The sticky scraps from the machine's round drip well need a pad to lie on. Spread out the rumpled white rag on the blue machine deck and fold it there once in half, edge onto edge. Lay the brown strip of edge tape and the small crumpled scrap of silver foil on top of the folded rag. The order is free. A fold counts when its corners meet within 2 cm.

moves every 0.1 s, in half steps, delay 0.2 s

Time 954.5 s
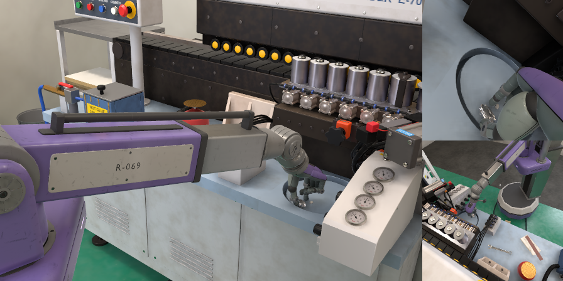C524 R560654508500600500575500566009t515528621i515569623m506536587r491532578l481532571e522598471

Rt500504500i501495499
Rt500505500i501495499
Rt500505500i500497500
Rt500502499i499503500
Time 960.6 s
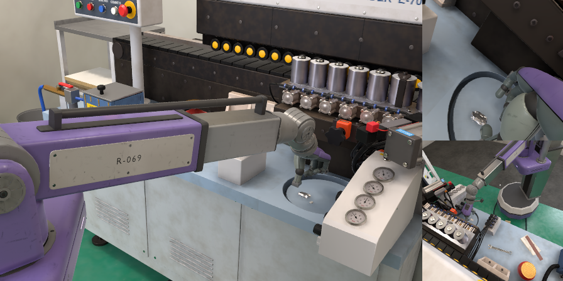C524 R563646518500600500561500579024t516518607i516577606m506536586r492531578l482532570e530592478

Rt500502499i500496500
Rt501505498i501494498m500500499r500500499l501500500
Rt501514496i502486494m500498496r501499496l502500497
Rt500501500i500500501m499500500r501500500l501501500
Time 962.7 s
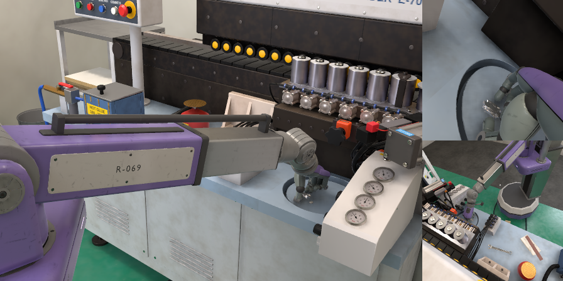C524 R564658517501600500558499582014t517525604i517571605m507537586r492531578l482532570e532602477

R500498500
R500500500
hold
Rt500502500i500498500
Rt500505500i501495500
hold
Ri501495500
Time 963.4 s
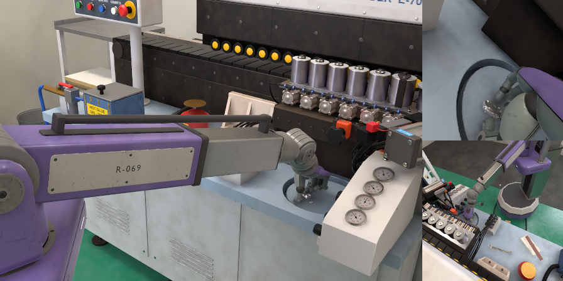C524 R564658517501600500558499582013t517525604i517570605m507537586r492531578l482532570e532603477

Rt500502500i500495500
Ri500495499
Rt500502500i500495499
Rt500503500i501495499
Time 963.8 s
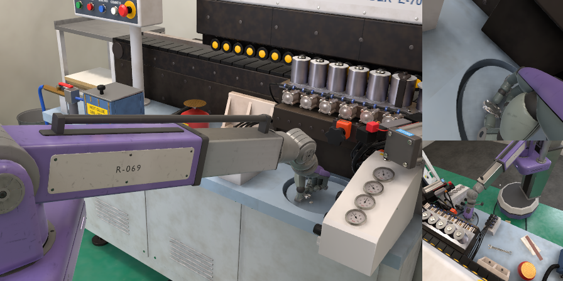C524 R564658517501600500558499582005t517530604i518564605m507537586r492531578l482532570e532603477

Rt500501500i500498500
R500500498t500501499i500498499m500499499r500500499l501500500
Rt501503498i501497498m500498496r500499496l501499496
Rl502499496
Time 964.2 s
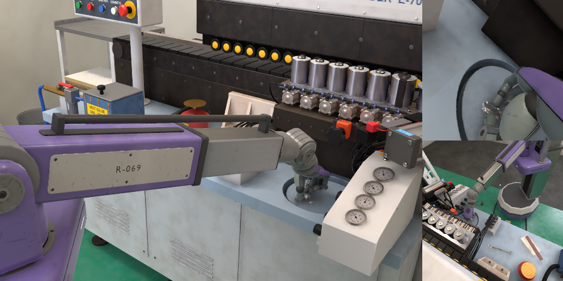C524 R564658517501600500558499582003t517531605i518561605m507537586r492531578l482532570e532602477

R498498498t500505498i501495498m500498496r500499496
Rt500504498m500498496r500499496l501499496
Rm500498496r500499496l501499496
Rm500499496r500499496
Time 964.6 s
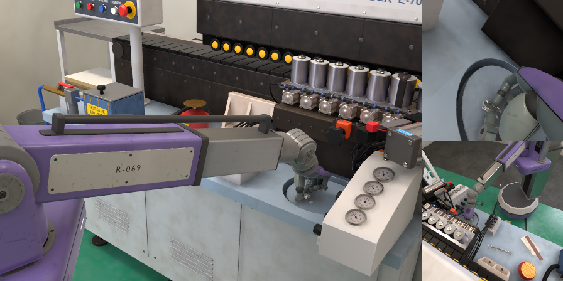C524 R564658517501600500558499582000t518532604i519561604m507534582r492530575l483531566e532603477

Rm500499496r500499496l501500497
Rm500499496r500499496
R500494498
R500488498m500500497r500500496l500500498
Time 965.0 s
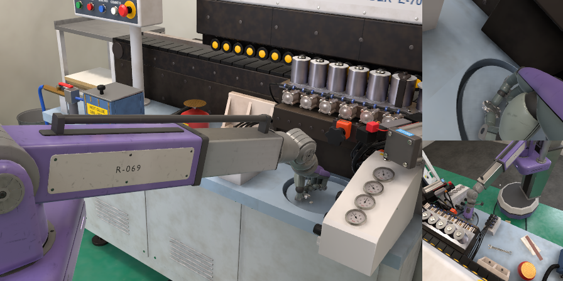C524 R564658517501600500558499582000t518533605i519561605m507533578r492529571l483530562e532602477

R500480498
R498478500502500500500
R498476500
R500476498t499502498m500500499r500501498
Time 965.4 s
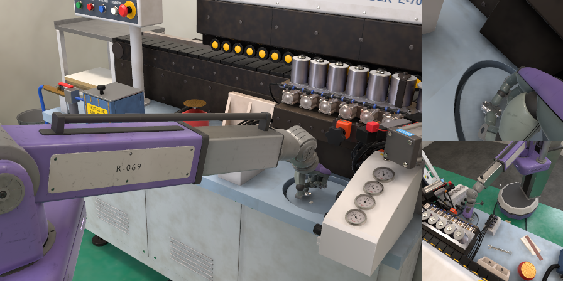C524 R564656517501600500558499582000t518533604i519560605m507533574r492529567l483530559e532601477

R500482498
R500490498
hold
hold
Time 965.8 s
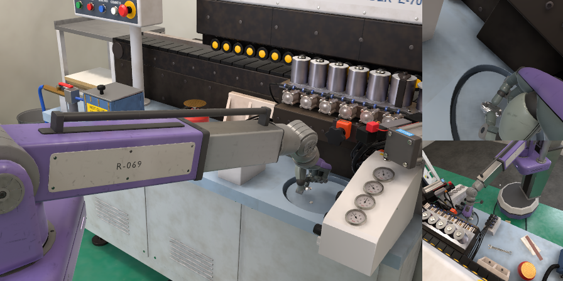C524 R564652517501600501558499582000t518533604i519560605m507533573r492529566l483530559e532598476

R496494498500498500500
R484476494502494498500
R471454491502490498500
R461440488504486496500
R457436488504486496500
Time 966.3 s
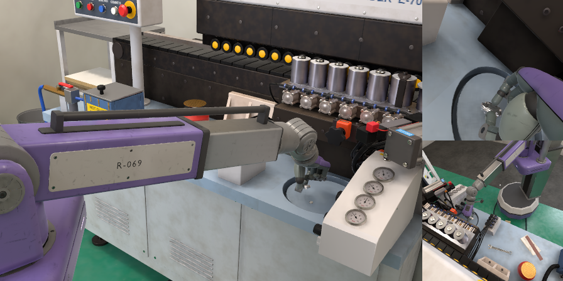C524 R563650517501600502556498583000t518533604i519560605m507533573r492529566l483530559e531597476

R451438489504486498500
R441436492504486498500
R422436494506486499500
R406434496508484497500
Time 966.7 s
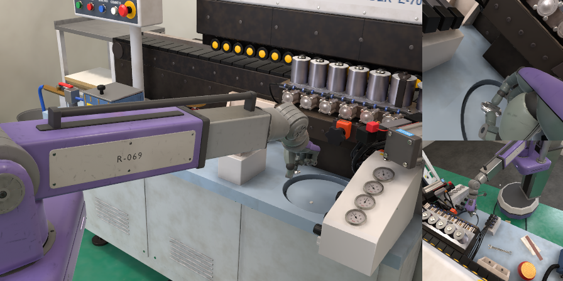C524 R554638515503600504547495588000t518533604i519561605m507533573r492529566l483530559e524587471

R397436502508484497500
R395440507508484497500
R393452521506484499500
R396464538506482501500
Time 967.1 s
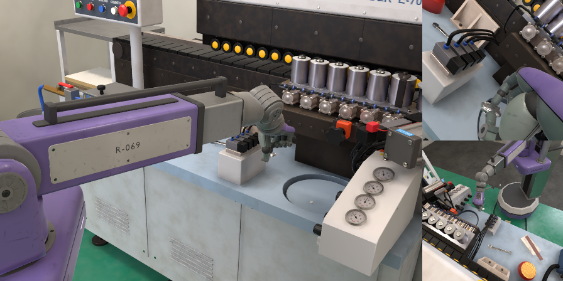C524 R536625515505599510538489592000t518533604i519561605m507533573r492529566l483530559e510578467

R398480554504480500500
R403492566502480502500
R406498573500480502500
R408500575500480502500
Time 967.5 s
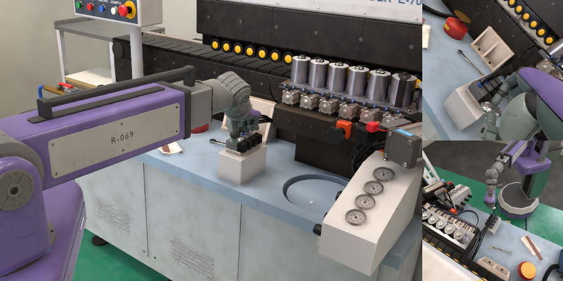C524 R515619523505599513526486595000t518533604i519561605m507533573r492529566l483530559e494573469

R410508577500478500500
R415516582500478500500
R425528589498476502500
R434538592494474501500
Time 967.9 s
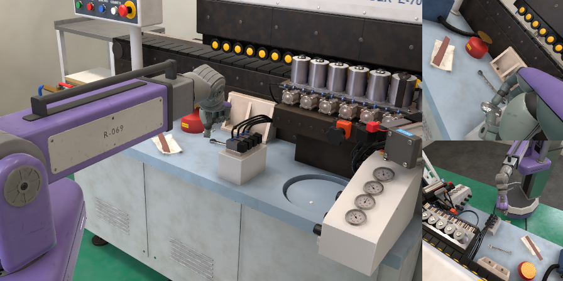C524 R497621539503599513512487598000t518533604i519561605m507533573r492529566l483530559e483573481

R440548594492472501500
R444550595492472501500
R448552593492472499500
R450554593492474499500
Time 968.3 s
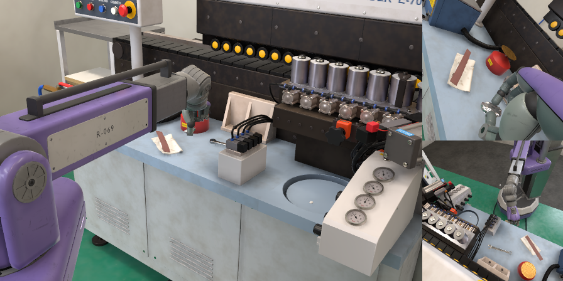C524 R484629557501600508495492600000t518533604i519561605m507533573r492529566l483530559e478578500

R451554589494474499500
R453554584494476501500
R466550561496482502500
R482544536498490500500
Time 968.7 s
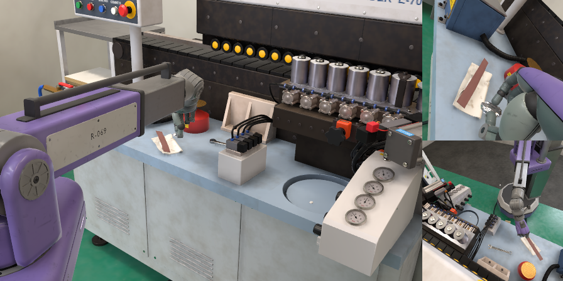C524 R475638572500600503479497598000t518533604i519561605m507533573r492529566l483530559e475586521

R492540515
R495538508500498500500
R498538502
R500536500
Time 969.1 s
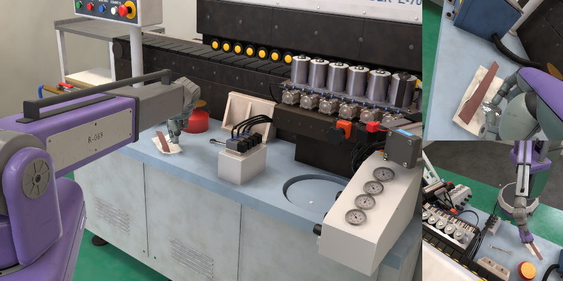C524 R470647581500600501471499596000t518533604i519561605m507533573r492529566l483530559e473593532

R502522500
hold
R500500498t499501499i501494496r499500498
hold
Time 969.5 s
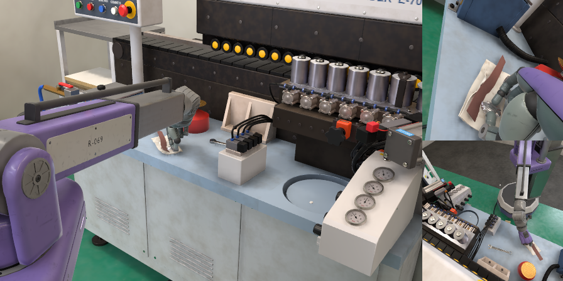C524 R470654582500600501470499595000t518533604i519561605m507533573r492529566l483530559e473599533

hold
hold
hold
hold
